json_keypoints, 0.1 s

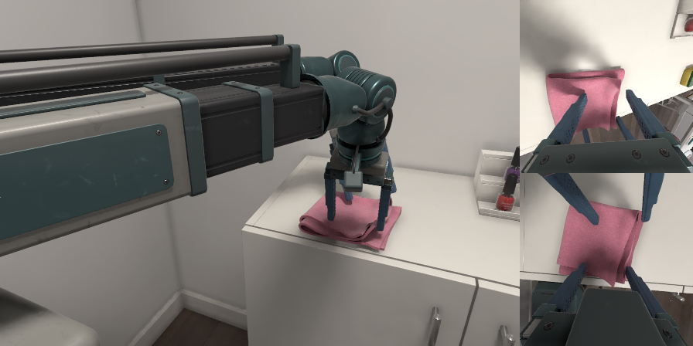R 575 -418 845, 27 1 -96, 0 -100 -1, 74. L 670 -426 856, -17 -37 -92, 3 -93 37, 74. Camera 28 -496 1175, 82 39 -41, 42 -91 -3
{"right": {"points": [543.4, -419.3, 960.9, 575.1, -370.8, 845.8, 575.4, -464.9, 844.7]}, "left": {"points": [689.6, -382.1, 966.4, 671.2, -469.5, 873.6, 668.2, -382.4, 839.4]}}

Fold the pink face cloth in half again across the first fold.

{"right": {"points": [542.4, -420.3, 960.8, 574.9, -373.4, 845.3, 574.9, -467.5, 845.4]}, "left": {"points": [689.3, -384.1, 967.1, 670.9, -472.1, 874.8, 668.0, -385.2, 840.1]}}
